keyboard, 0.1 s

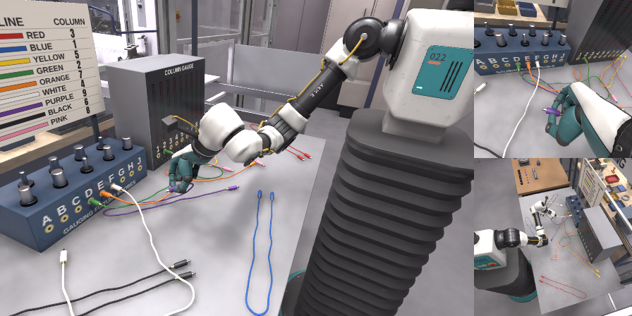R -123 400 532, -22 92 -33, -49 19 85, 2, tips 17 34 106, 18 57 108, 6 45 63, -10 43 56, -22 42 51. Base. Camera 515, 4 48 87, 100 -8 0

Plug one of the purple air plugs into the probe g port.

> a1 r1 s2 k1 e4 j1 x2
